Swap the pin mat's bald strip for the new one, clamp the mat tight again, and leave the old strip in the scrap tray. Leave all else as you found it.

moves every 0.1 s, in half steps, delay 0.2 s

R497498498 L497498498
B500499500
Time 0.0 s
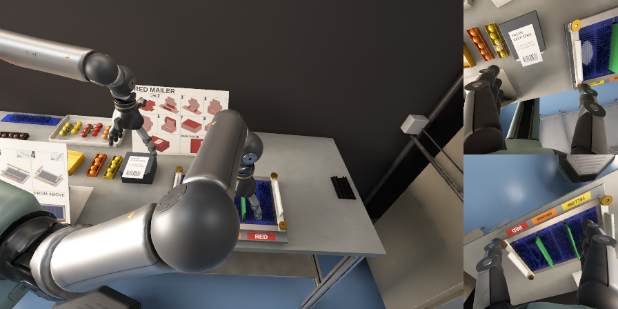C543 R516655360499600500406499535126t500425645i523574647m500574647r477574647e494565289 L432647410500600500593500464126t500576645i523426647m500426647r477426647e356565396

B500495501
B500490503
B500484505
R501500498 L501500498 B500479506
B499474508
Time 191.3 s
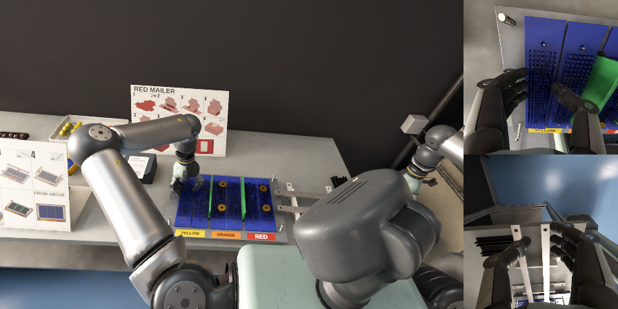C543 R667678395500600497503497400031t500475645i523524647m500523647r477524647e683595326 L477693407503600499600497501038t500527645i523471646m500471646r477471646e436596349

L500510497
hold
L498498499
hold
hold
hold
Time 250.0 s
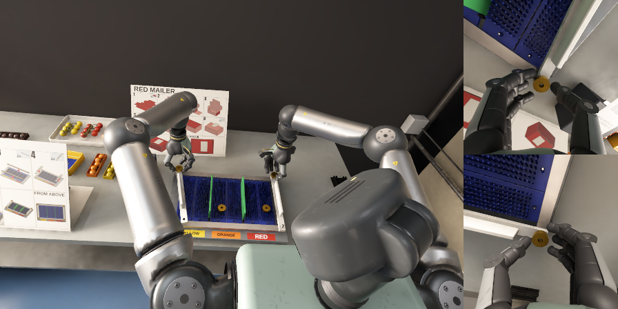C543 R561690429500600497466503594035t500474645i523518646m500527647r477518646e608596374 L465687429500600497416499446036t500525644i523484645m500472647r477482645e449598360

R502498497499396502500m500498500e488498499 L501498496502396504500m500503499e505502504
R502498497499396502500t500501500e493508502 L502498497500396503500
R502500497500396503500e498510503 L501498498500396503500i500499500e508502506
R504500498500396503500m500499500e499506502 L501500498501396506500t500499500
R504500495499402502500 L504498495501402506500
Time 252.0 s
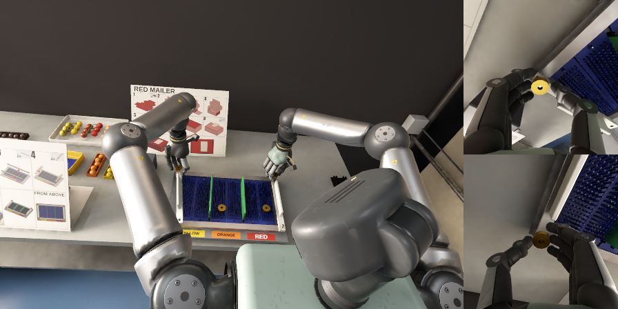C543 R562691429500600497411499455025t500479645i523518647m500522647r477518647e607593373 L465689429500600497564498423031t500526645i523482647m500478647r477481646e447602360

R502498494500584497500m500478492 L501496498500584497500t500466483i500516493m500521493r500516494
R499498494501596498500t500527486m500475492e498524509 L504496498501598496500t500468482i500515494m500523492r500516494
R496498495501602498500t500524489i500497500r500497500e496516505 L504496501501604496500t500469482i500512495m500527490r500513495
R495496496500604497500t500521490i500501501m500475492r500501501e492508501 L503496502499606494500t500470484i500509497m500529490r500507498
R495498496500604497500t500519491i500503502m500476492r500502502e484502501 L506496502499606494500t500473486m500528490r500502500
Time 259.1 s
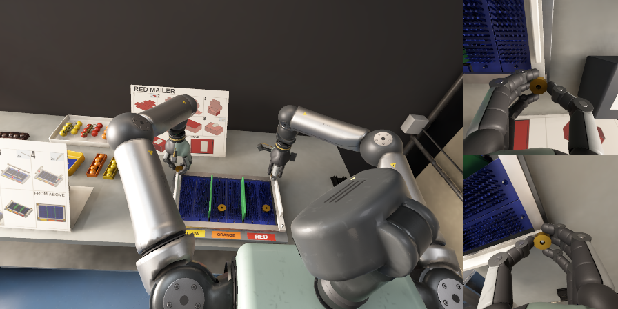C543 R561692428500600496529504596023t500482645i523510644m500522647r477509644e609601376 L464689429500600496400501507023t500517644i523489645m500477648r477491644e451595360

R503494500500484500500t500499500i500502500r500502500 L508492496500482500500m500499500
R503492500499466502500i500502500m500501500r500503500 L505492496502464501500t500500499i500498500m500498500r500498500
R503492500500444503500t500498499i500504500m500503500r500504500 L505492496500442503500t500501499i500496500m500496500r500496500
R503494500500420503500t500495499i500508501m500505500r500509501e485482493 L505492496499418504500t500504499i500492501m500495499r500490501
R504496498499404504500t500495499i500509502m500502500r500510502 L504496498501402506500t500504499i500491501m500498499r500489501
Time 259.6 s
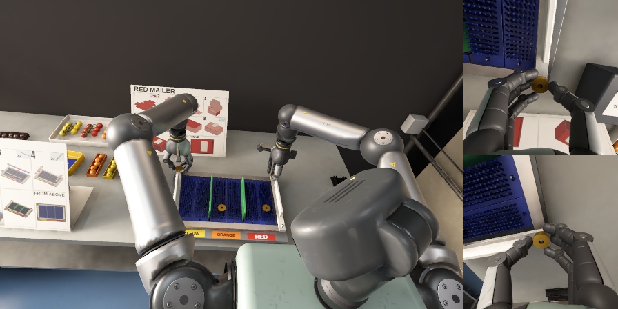C543 R561691429500600496514504599028t500478645i523512644m500524647r477511644e608600375 L465688429500600496400500492028t500521645i523487645m500475648r477490644e451595360

R502498497499400504500t500496499i500508502m500500499r500509502 L502498497501398506500t500504500i500493502m500501499r500490502e501516506
R502500497499398504500t500498500m500497499 L500498497499398504500m500503499e508506506
R502500497500396503500t500500501 L500496497501396506500t500501501i500497501m500503500
R502498497500398503500t500501500i500502500r500502500e493500500 L500498497501396506500e506506505
R501498496499398504500t500501500e496510505 L500500497501396506500i500499500m500502500r500499500e509498504
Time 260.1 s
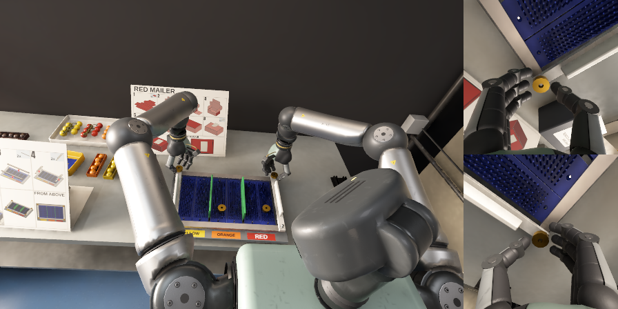C543 R562690429500600496425503567035t500473645i523523646m500525647r477523646e606594373 L465688429500600496452496413035t500526645i523477647m500474647r477477646e450598361

R502498497499398504500e496506502 L502498497501398506500e506502505
R502500497499396504500e494504501 L502498497501398506500
R502502497499400504500e496508502 L501500496501400506500
R502504497500424503500 L501504496500424503500
R502508497502452501500 L502506497500452503500
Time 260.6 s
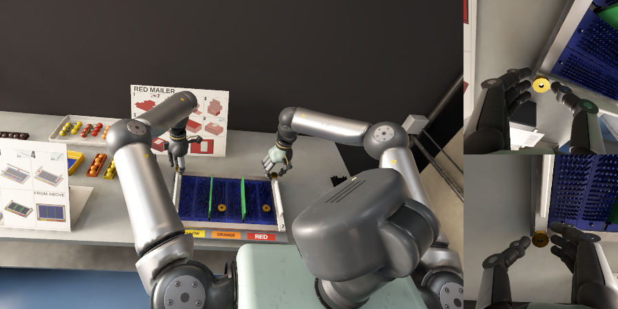C543 R561690429500600496403499476033t500474645i523524646m500524647r477524646e606593373 L465688429500600496546496411033t500526645i523476647m500476647r477476646e449599361

R502504497500476500500 L502504497500478503500
L502500497500494500500
L502498497
hold
hold
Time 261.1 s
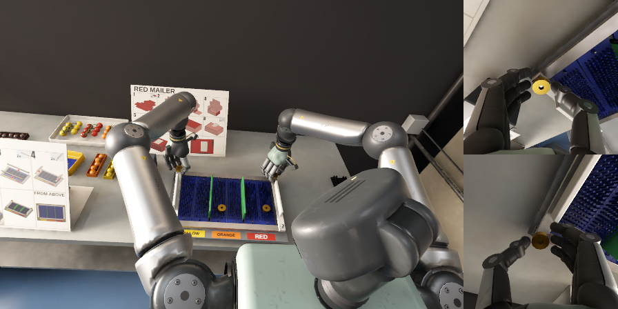C543 R562692429500600496416498446033t500474645i523524646m500524647r477524646e606592373 L465689429500600495571497430033t500526645i523476647m500476647r477476646e448602361

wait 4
R502498497500504500500t500503500i500497500m500497500r500498500 L502498497502504501500t500496500i500504500m500503500r500503500
R504498498500508500500t500505500i500496500m500495500r500496500 L504498495500508500500t500494500i500505500m500505500r500504500
R504498498500510500500i500496500 L504498495500508500500i500505500m500505500r500504500
R504498498500510500500t500505500i500496500m500495500r500496500 L504498495500510500500t500494500i500505500m500505500r500504500
R504498498500514500500t500505500i500496500m500501500r500496500 L504496495500516500500t500499500i500504500m500500499r500504500
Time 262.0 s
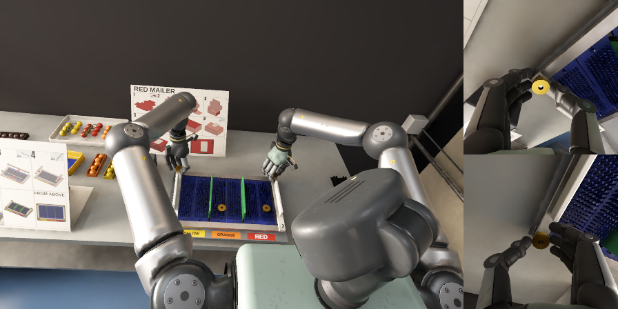C543 R562691429500600496414498450028t500476645i523521646m500522647r477522646e606593373 L465689429500600496568497427027t500523645i523479647m500478647r477479646e448602361

R504498498500524500500t500499500i500496500r500496500 L502498494501524498500t500498499i500501500m500502499r500499500
R504500498501544498500t500501499i500501500m500498499r500501500 L502498494500544497500t500484494i500506498m500509497r500505498
R504500495502564497500t500514495i500494498m500488497r500495498 L501498496500564497500t500473487i500512495m500516495r500512496e514490505
R504498495500586497500t500528487i500487495m500481494r500488495 L501498498501584496500t500479491i500510496m500515496r500510497
R502498494500598497500t500537479i500481492m500475491r500482493 L500496500499598494500t500485494i500504499m500514496r500504499e518482503
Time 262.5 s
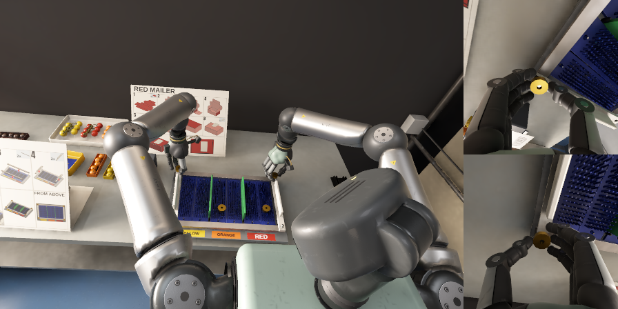C543 R562691429500600496403499475027t500478645i523518646m500523647r477518646e607594374 L465689428500600496545496411023t500518644i523485646m500477647r477483645e448601361

R498498496501604496500t500533480i500486494m500474490e494516505 L499496502499606494500t500485494m500517495
R495498496501606496500t500530484i500493498m500471490r500493498e487502500 L500498503499606494500r500499500
R494496498501604496500t500524487i500501501m500475492r500500501e487502500 L502498501499606494500t500483493i500502500m500518495r500502500
R494498498500604497500t500520490i500504502m500477493r500504502e486506502 L503496502499606494500t500482492i500502499e514494505
R493498500500602497500t500516493i500506503m500479494r500505503e484502501 L504498501499604494500i500503499m500519494
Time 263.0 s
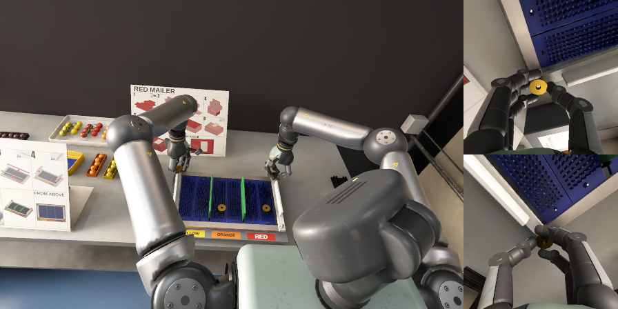C543 R563691428500600496424503565022t500486643i523500640m500526647r477501640e609598375 L465689428500600495455496411023t500517644i523492644m500477647r477490643e451596360

R494498501501604496500t500514495i500506503m500481495r500506503 L504498501499604494500t500485494i500501500m500517496e510506507
R496498502501604496500t500513495m500479494 L504496501499606494500t500487495i500499501m500515496r500499501e507510508
R497500500500596497500t500513495i500503501m500481494r500504501e486512505 L506498499498598493500t500489496i500497501m500514496r500497501
R499500502500560497500t500512495i500503501m500485496r500503501 L507498498498560496500t500492497i500496501m500514496r500496501e510506507
Rt500510496i500503501m500486496r500503501 Lt500494498i500496501m500512497r500496501
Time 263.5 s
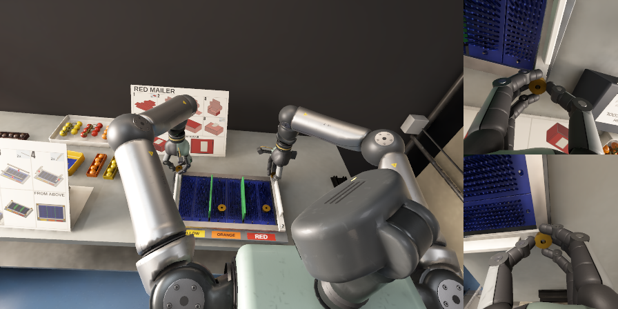C543 R562691428500600496503504600023t500483644i523507643m500524647r477507643e609600375 L464689429500600496402499480023t500516644i523494643m500476648r477492644e451595361

R500500500i500503501m500485496 L505498496500504500500t500494498i500497501r500497501
Lm500513497
Rt500509497i500501500m500488497 Lt500495498m500510497
R500498500t500503499i500499500m500496499 L504498495500496500500t500498499i500501500m500503499r500501500
R502498501502494501500t500499500i500499500m500501500 L505496496500494500500t500499500m500499500
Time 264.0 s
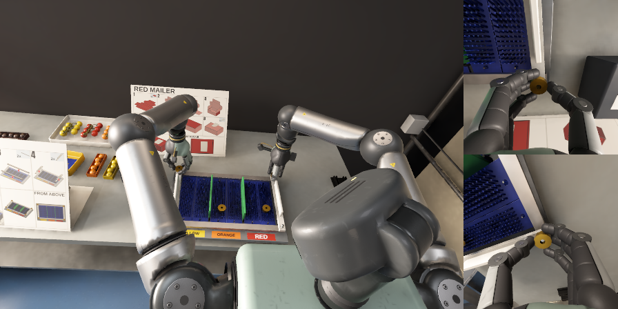C543 R561691428500600495530505595024t500482645i523510644m500523647r477511644e608600375 L464689429500600495400500507023t500518645i523489645m500477648r477487645e452595361

R502496501502488501500i500500499 L505494496500490500500t500500499i500500499m500498500r500500499
R502494501500482500500i500501500m500502500r500501500 L506494495500484500500i500499500r500499500
R502492501499464502500t500500499i500502500r500502500 L506492495500466503500t500500499i500498500m500498500r500498500
R503492500500442503500t500499499i500504500m500504500r500504500e486484495 L505490496499442504500t500502499i500496500m500496499r500496500
R504494498501420506500t500496499i500510501m500505499r500509501e488478493 L504492498499420504500t500505500i500490501m500495500r500491501
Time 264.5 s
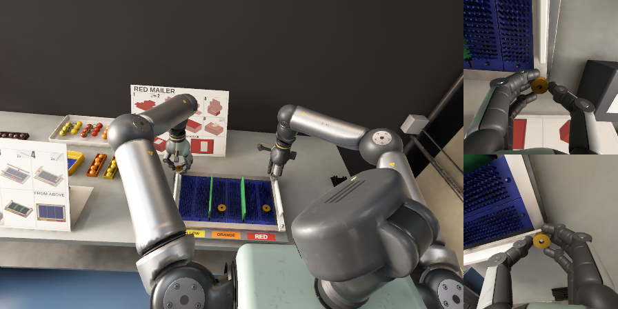C543 R561691429500600495522505597028t500479645i523510644m500524647r477511644e608599375 L465689429500600495400500500027t500520645i523490644m500476648r477488645e451596361

R504496498501406506500t500495499i500511502m500502499r500510501 L504496498501406506500t500506499i500489501m500497499r500491501
R502496497499400504500t500495500m500499500r500508502 L502498497501400506500t500505500i500491502m500500499e502512507
R501498496499398504500i500506502m500497500r500505501e485490496 L500498497501398506500t500502500m500503499r500496501e507504508
R500500497501398506500t500500501m500497500r500503501e493502500 L501498498501398506500i500497501m500503500r500497501e508504506
R502500497501396506500m500497500e494504501 L502500497501396506500t500499500m500503500e508506506
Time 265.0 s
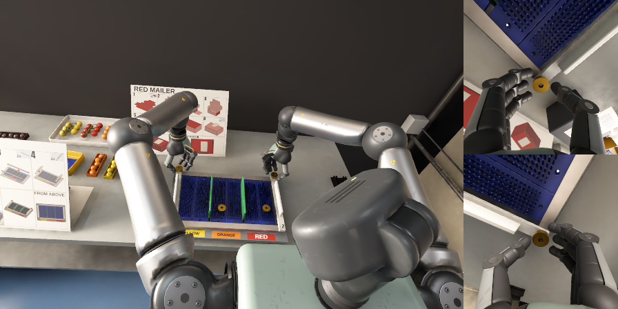C543 R561690429500600495440504580036t500473644i523521646m500528647r477522646e606593373 L465688429500600495435496424037t500527645i523478646m500472647r477478646e450599361

R504498498499396504500t500501500e492504501 L502498497501396506500e508502506
R504498495499398504500i500501500e493506502 L501498496501396506500
R501500496499396504500r500501500e496508502 L501498496500396507500m500501500
R502500497499400504500e496508502 L501502496500400507500
R502504497500424503500e496512505 L501504498502424504500
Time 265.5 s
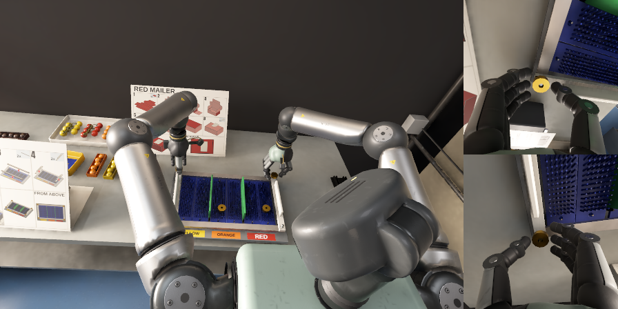C543 R561690429500600495400500494033t500474645i523524647m500524647r477523646e606593373 L465688429500600495528495404034t500526645i523476647m500475646r477476647e450599361

R502508497500454503500 L500506497500454503500
R502506497500478500500 L502504497499478502500
R504502498500494500500
hold
R502498497
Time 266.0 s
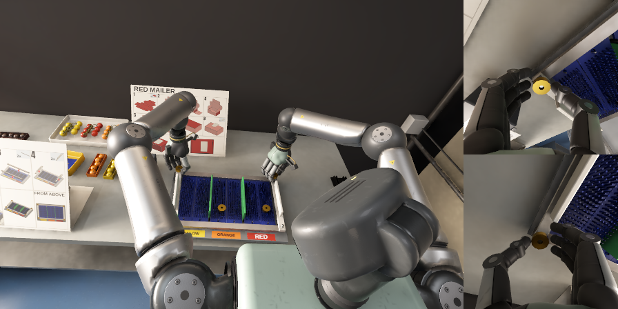C543 R561691429500600495415498447033t500474645i523524647m500524647r477524646e606594373 L465689429500600495571496430033t500526645i523476647m500476646r477476647e449603362

hold
hold
R501498498500504500500t500503500i500497500m500496500r500497500 L501498496502504501500t500497500i500503500m500503500r500503500
R504498498500506500500t500505500i500495500m500494500r500495500 L504496495501508498500t500496500i500505500m500505500r500505500
R504498498500508500500 L504496495501508498500t500496500
R506498499501510498500t500505500i500495500m500494500r500495500 L504498495500510500500t500496500i500505500m500505500r500505500
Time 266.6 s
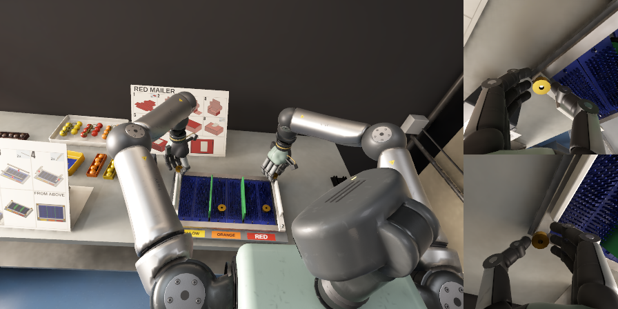C543 R561691429500600495414497448030t500475645i523523647m500523647r477523646e606594373 L465689429500600495569497428031t500525645i523477647m500477646r477477647e449603362

R506500499501516498500t500499500i500495500m500499499r500495500 L504498495500516500500t500496500i500504500m500499500r500504500
R504500498500524500500t500513495i500494498m500490496r500494498 L504498495500524500500t500496500m500500499
R505500496501544498500t500526487i500488495m500482493r500488495 L504498495500542497500t500494498i500503499m500505498r500503499
R505500496500566497500t500531484i500487494m500479492r500487494 L502498497501564496500t500481492i500510496m500514496r500510496e514486505
R501498496500584497500t500527486m500478492 L501498498499584494500t500469483i500516493m500522492r500516493
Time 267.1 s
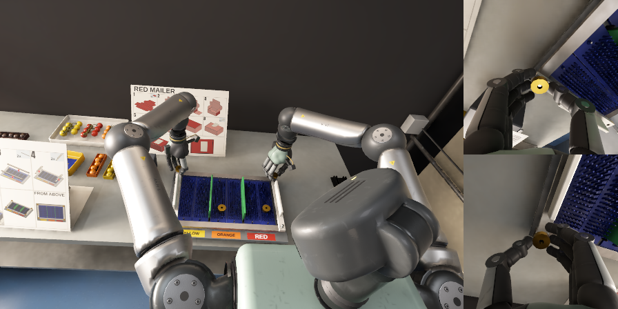C543 R562691429500600495408498460025t500478645i523516646m500521647r477516646e606595374 L465689428500600495560496420026t500521645i523483647m500477647r477483647e448602361

R499496494501598496500t500527486i500493498m500473491r500493498e496516505 L501496498499600494500t500469483i500515494m500523492r500515494
R496498495501602496500t500527486i500496499m500471490e492504501 L502496501500604493500t500472484m500525491
R495498496499604494500t500525487e487502500 L500496503500606493500t500475487i500503500r500503500
R495498496499604494500t500523489i500500501m500472490r500500501e484502501 L502496504500604493500t500479490i500498502m500521494r500498502
R495498496499604494500t500520491i500502501m500477493r500503501e486506502 L503496502499604494500t500483492i500495502m500519495r500495502e520494507
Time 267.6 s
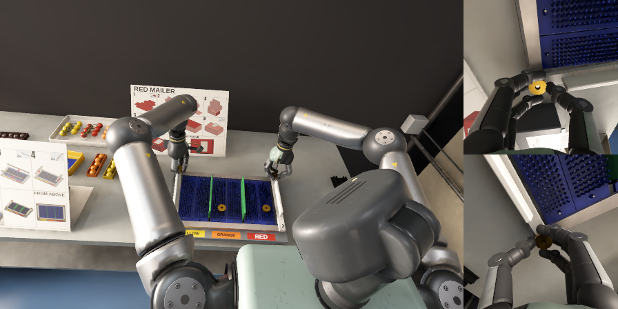C543 R563692428500600495408502539022t500484643i523502641m500524647r477503641e609598375 L465690428500600495483495402022t500515643i523499640m500476647r477499640e450598361

R496498499499604494500t500517493i500504502m500479494r500504502e486510502 L506496502499604494500t500486494i500494502m500517495r500494502
R497498500499606494500t500515494i500505502m500481495r500505502e488512503 L506496502499604494500t500489496i500495502m500516496r500495502e516502509
R498498499499606494500t500514495i500505502m500482495r500505502e488508503 L507496500499606494500t500490496m500520494r500496502e510512510
R498500499501596496500t500513495m500482495 L506498499499598494500t500490496i500498501m500518495
R498500499501560496500t500512495i500503501m500483495r500503501 L507498498498562496500i500498501
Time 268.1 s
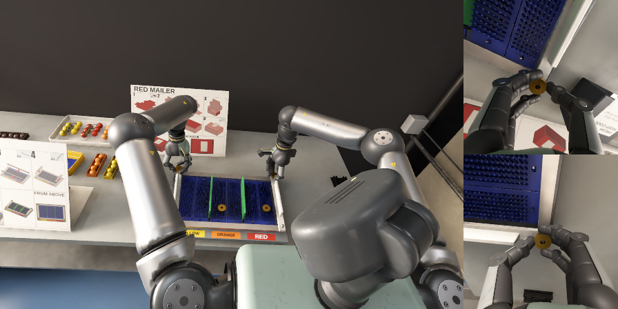C543 R562691428500600495483505598023t500482644i523505642m500523647r477505642e608599375 L464689429500600495408498461023t500516644i523494643m500476647r477494643e452595361

R501500498498522499500t500512495 L505496496498522499500t500490496
Rt500511495i500502501r500502501 L504498495m500516495r500499500
R502500497500500500500t500512495
Rt500514494m500483495r500500501 Lt500490496i500499500
Rt500515494i500499500m500482495r500499500
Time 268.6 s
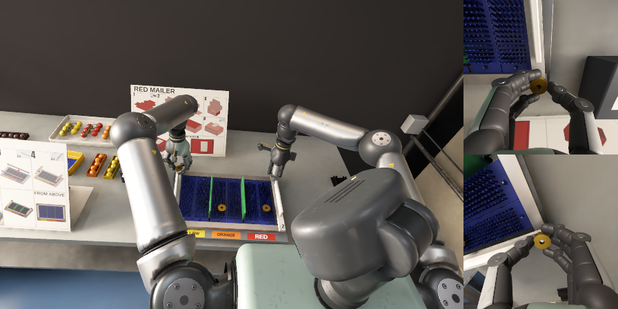C543 R561692428500600494529505595023t500481645i523509644m500522647r477510644e608601376 L464689429500600495400501507023t500518644i523492644m500477647r477492644e453595361

Rt500512496m500486497 Lt500492497m500511497
R501498498500498500500t500504499m500495499 L504496495500498500500t500497499m500504499
R501498498500494500500t500499500i500501500m500500499r500501500 L506496495500494500500t500501500m500499500
R503496500499492502500i500502500m500501500r500502500 L506494495500490500500r500499500
R503494500500486503500t500499500m500501500 L506494495499484502500i500499500m500499500
R503492500500466503500i500502500m500501500r500502500 L505492496500464503500t500500499i500498500m500498500r500498500
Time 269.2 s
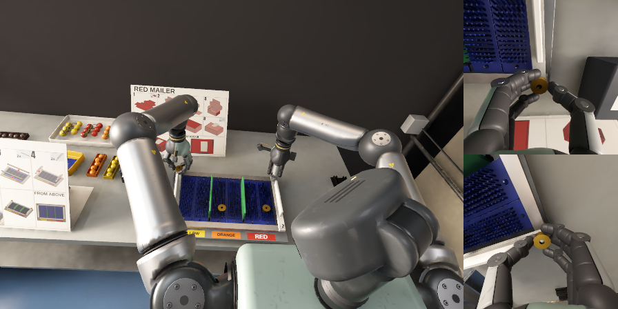C543 R561691429501600495527505596025t500480645i523509644m500523648r477509644e608601376 L465689429500600495400501506025t500519645i523491644m500477648r477491644e453595361

R503492500500442503500t500498499i500504500m500503500r500504500e484484495 L507492498500442503500t500502499i500496500m500496500r500496500
R501494498499420504500t500495499i500510501m500504500r500509501e482482494 L502494497501420506500t500505499i500491501m500495499r500490501
R504496498499406504500t500494500i500511502m500502500r500510502 L502496497500404507500t500505500i500488502m500498499r500488502
R504498498501400506500t500495500i500509502m500500499r500509502 L502498497500400507500t500505500i500490502m500500499r500490502
R502498497501398506500t500498500i500506501m500498499 L501498498501398506500t500502501i500493502m500502500r500493502e505510506
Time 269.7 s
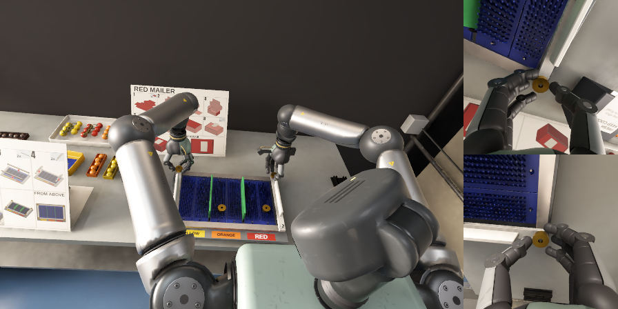C543 R561690429500600494475505597033t500476645i523516645m500526647r477516645e606597374 L465688429500600495411498454034t500524644i523485644m500473647r477485644e452597361

R501498496499398504500t500501500i500503501r500503501e488492496 L500498497501396506500t500500501m500503500e506502505
R501498496499398504500r500502500 L501496496500398507500e508502503
R502500497498396506500e494506501 L500498497500396507500i500499500e508506506
R502498497500398507500r500501500e499512504 L501498498501398508500t500499500i500499500e506504505
R504500498501396506500e498508503 L502500497501396508500
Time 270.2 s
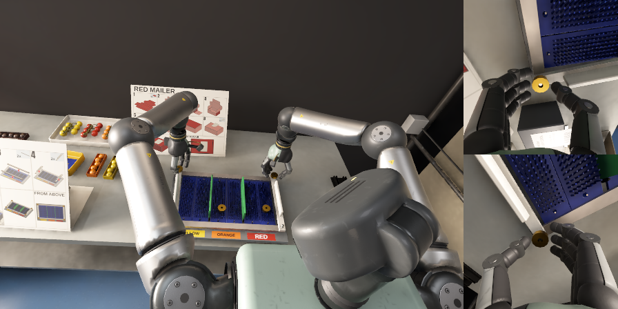C543 R561690429500600495409503542034t500473645i523524646m500525647r477523647e605592373 L465688429500600494480494402034t500527645i523477647m500475647r477476647e451599362

R502502497501402506500e493506502 L504500495501402506500
R501504496500426503500 L499504494500426503500
R502506497500454503500 L501506496500454503500
R502504497500476500500e495512504 L502504497500476503500
L504500498
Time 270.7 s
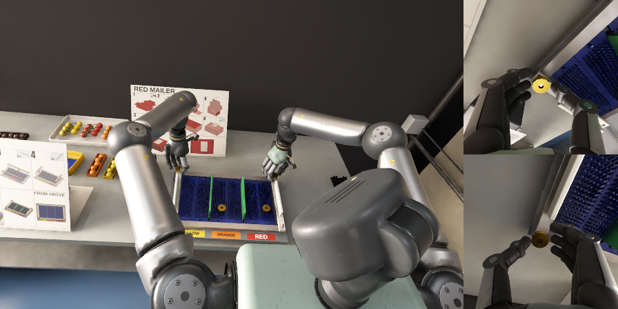C543 R561691429500600495412497452033t500474645i523524647m500525647r477524647e605593373 L465689429500600494567496426033t500526645i523476647m500475647r477476647e450602362

R504500498500500500500
hold
hold
hold
R502498497500504500500t500503500i500497500m500497500r500497500 L502498497500504500500t500496500i500504500m500503500r500504500
R504498498500508500500t500505500i500495500m500495500r500495500 L502498497500508500500t500494500i500505500m500505500r500505500
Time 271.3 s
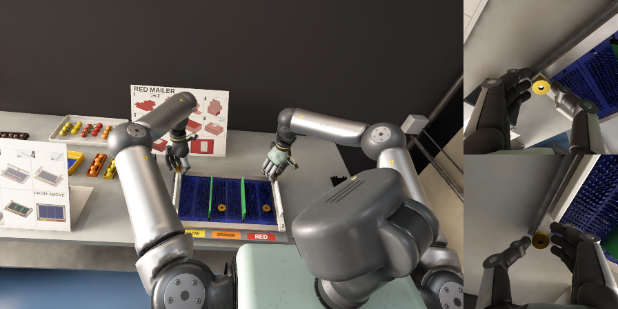C543 R562692429500600495416497446033t500474645i523524647m500525647r477524647e605594373 L465690429500600495571496430033t500526645i523476647m500475647r477476647e449603362

R504500498500510500500i500495500m500495500 L504496495500510500500i500505500m500505500r500505500
R504500498500510500500t500505500i500495500m500495500r500495500 L504496495500510500500t500494500i500505500m500505500r500505500
R504498498500514500500t500501500i500499500m500499500r500499500 L504498495501514498500t500498500i500501500m500501500r500501500
R505498496501524498500t500514495i500494498m500492498r500494498 L504498495500524497500t500485494i500507498m500509497r500507498
R505500496500544497500t500527487i500487495m500484494r500487495 L501498496500544497500t500473487i500513495m500517494r500513495
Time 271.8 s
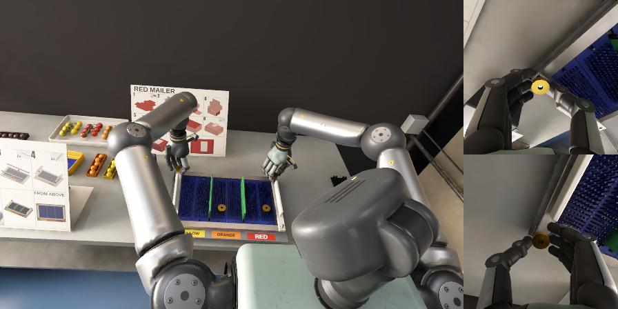C543 R562692429500600494413497452026t500478645i523519647m500521647r477520647e606594374 L465689429500600494567496426026t500522645i523481647m500479647r477481647e449602362

R502500497500564497500t500535480i500482492m500477491r500482492 L499498494500566497500t500467481i500516493m500520492r500515493e513486503
R501498496501584496500t500530482i500487494r500487494 L492498494500586497500t500471484i500510496m500519493r500510496
R498498493501598496500t500527485i500492497m500472490r500492497e496512505 L494498498499598494500t500475487m500523492r500505499
R494498495499604494500t500522489i500499501r500499501 L493496502500604493500t500478489i500500501r500500501
R492498497500604493500t500519491i500502502m500472491r500502502e489508501 L495498504500606493500t500480490i500499501r500498501
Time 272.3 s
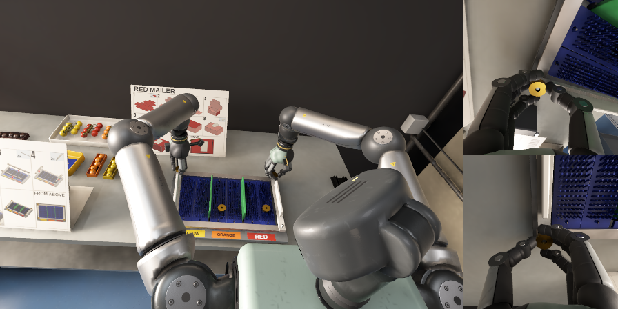C543 R563692429500600494400500501022t500486642i523503640m500525647r477503640e608598375 L466690428500600494522494403022t500515643i523496641m500476647r477494642e450599361

R492498497500604493500t500517492i500504502m500476492r500504502e488500499 L495498504500606493500t500481492i500498502m500522493r500497502
R494498498499602494500t500515493i500504502m500480494r500504502e487502500 L496496505499604494500t500483492i500497501m500521493r500496502
R496500499499606494500t500513494i500505502m500482495r500504502e486504502 L498496506499606494500t500484493i500497501m500521494e517502511
R496500499499604494500t500512495i500504502m500481495r500504502 L500498507500606493500t500486494i500497501m500517495r500497501
R494500501500604493500t500512496e488512503 L501498506500604493500m500519495e511506509
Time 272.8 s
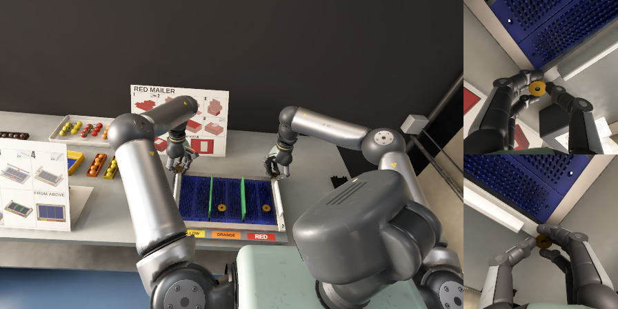C543 R562692428500600494445505584022t500484644i523504641m500524647r477504641e608599375 L465690428500600494431496428022t500515643i523495643m500476647r477493644e452594361

R497500500499598494500i500502501 L504496505499598494500t500487495i500498501m500519494e513510510
R498500499500560497500t500512495r500502501 L505498504500562497500t500488495
R500500500500520500500t500512495i500502501m500483495 L506498502501522498500
Rt500511496m500485496r500502501 Lt500489496
Rt500510496
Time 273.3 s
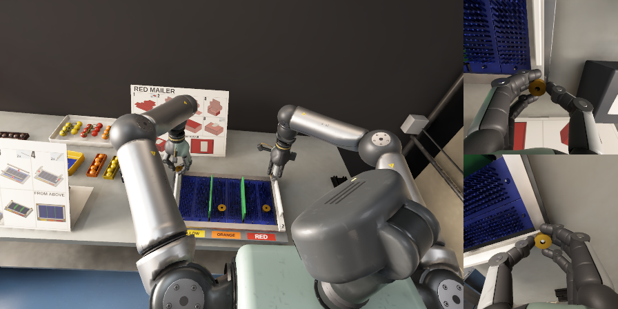C543 R561692428500600494526506596023t500483644i523508643m500523647r477508643e608601376 L464690428500600494400500502022t500516643i523492644m500476648r477491644e453596362

Rt500507497m500489497 L506496502500500500500t500492497m500514496
R501500498500496500500t500503499m500496499r500500499 L508496503500498500500t500497499m500505499
R502498501500494500500t500500499m500501500 L509494502500496500500t500500499m500499500
R502496501500492500500t500499500r500501500 L509492502502492501500i500499500
R502494501500484500500i500501500m500501500 L507492500502484501500t500500499i500498500m500498500r500499500
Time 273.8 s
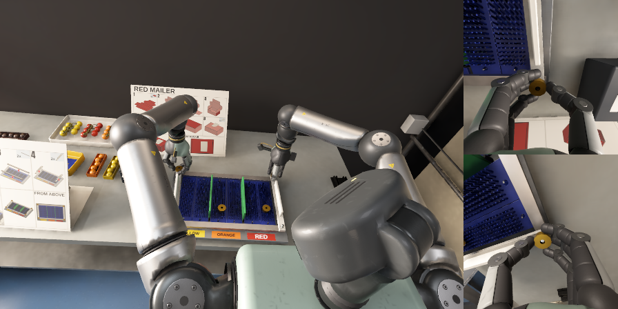C543 R561691428500600494529506595024t500482645i523509644m500523647r477509644e608601376 L464690429500600494400500506023t500516644i523492644m500476648r477490644e453595362

R504492501500464503500i500502500m500501500r500502501 L508490499500464503500i500498500m500498500r500498500
R503492500501444506500t500499500i500504500m500503500r500503501e488482496 L507490498500442503500t500501499i500496500m500496500r500496500
R504494498501422506500t500496499i500510501m500505500r500510501 L507492498501422506500t500504500i500491502m500496500r500491501
R504494498501404506500t500495499i500511501m500503499r500511501 L505496496500406507500t500505500i500489502m500498499r500489501
R504498498499398504500t500495499i500510502m500501499r500510502 L502498497500398507500t500505500i500490502m500501499r500491501e505514506
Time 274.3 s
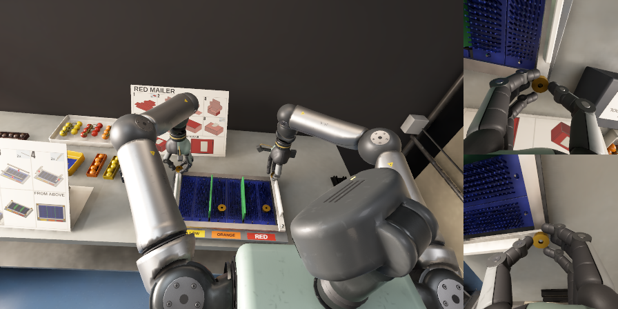C543 R561691429500600494502506600029t500478645i523511644m500525647r477511644e606598375 L465688429500600494402499479031t500521644i523489644m500473648r477488644e452596362

R502500497499398504500t500497500m500498500 L501498498500396507500i500493501m500503499r500494501
R501498496500398507500t500500501i500504501m500497500r500504501e492494497 L500498497500396507500t500501501i500496501m500503500e506504505
R502498497500396507500t500501500e496502499 L499500494501396508500m500503500r500498501e506498505
R504500495500396507500e494506501 L502496497501396508500e505500504
R504498495501396506500t500501500e495508504 L502498497500396507500t500499500i500499500e508504503
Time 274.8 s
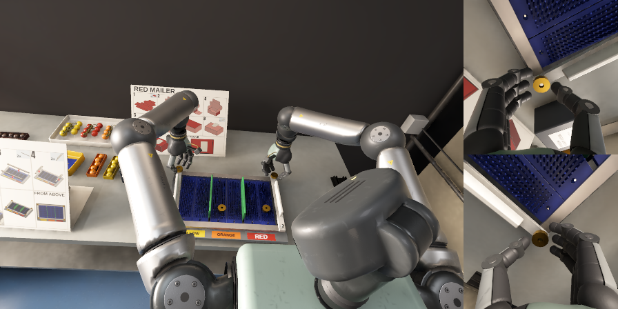C543 R561690429501600494426504567036t500473645i523522646m500527647r477522646e605593373 L465688429500600493451494413036t500527644i523478646m500473647r477477646e452599362

R502498497501398506500e495510504 L500500497501398506500
R502502497499400504500 L501500496501402508500
R502506497499424504500e490508503 L501504496501424506500e502516507
R500506497500454503500 L502506497500454503500
R502506497500478503500 L502504497500478503500
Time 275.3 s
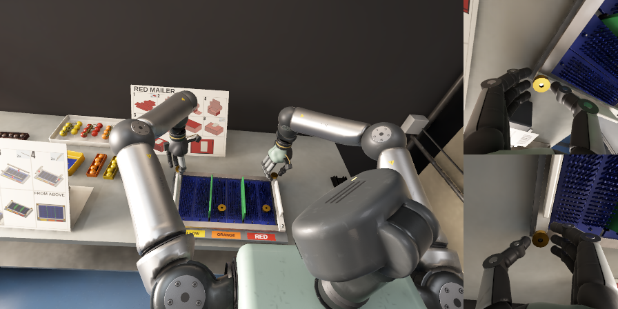C543 R562691429500600494406498466033t500474645i523524646m500525647r477524646e605593373 L465688429500600494554495416033t500526645i523476646m500475647r477476647e451601362

hold
R504498498500500500500 L502498497500500500500
hold
R502498497t500502500i500499500m500498500r500499500 Lt500498500i500501500m500502500r500502500
R502500497500504500500t500505500i500496500m500495500r500495500 L504498495500504500500t500495500i500505500m500505500r500505500
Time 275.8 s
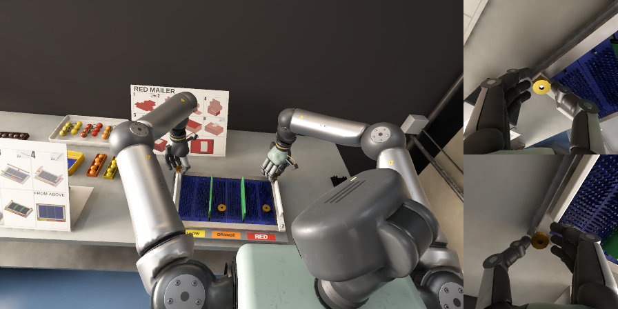C543 R561692429500600494416496446033t500474645i523524646m500525647r477524646e605594373 L465689429500600494571496430033t500526645i523476646m500475647r477476647e450602362

R504498498500508500500m500495500 L504496495500508500500t500495500m500505500
R506498499500510500500t500505500i500496500m500495500r500495500 L504496495501508498500t500495500i500505500m500505500r500505500
R504498498500510500500t500499500i500496500m500495500r500495500 L504498495501510498500t500499500i500505500m500506500r500505500
R504498498501514498500i500496500m500499499 L504498495500516500500t500493497i500503499m500505498r500503499
R504500498501524498500t500508497i500498499m500495498r500498499 L504498495498524499500t500479491i500509496m500513495r500509496
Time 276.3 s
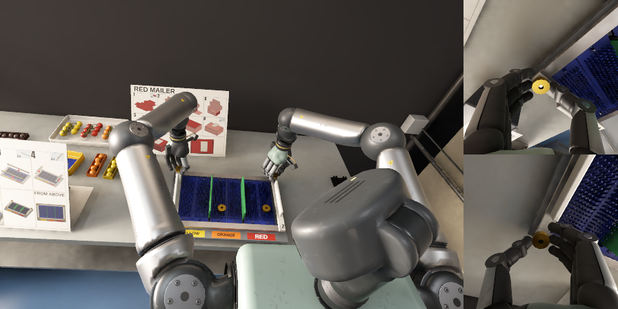C543 R562692429500600494413497451026t500478645i523520646m500521647r477520646e605594373 L465689429500600494568496427026t500522645i523480646m500479647r477481647e450601362

R505500496500544497500t500523491i500491497m500487496r500491497 L504498495500542497500t500467483i500515494m500520492r500515494
R505498496500564497500t500529487i500488495m500483494r500488495 L502498497501564496500t500468482i500514494m500522491r500515494
R501498496501584496500t500525488m500482494 L500496500500584493500t500470483i500511496m500526490r500511496e515484504
R499498494499600494500t500525487m500478492r500493497e497522508 L499496502500600493500t500474486i500504499r500504499
R496498495499604494500t500525487i500495499m500474491r500495498e490510503 L500496503500604493500t500478489i500500501m500525492r500499501
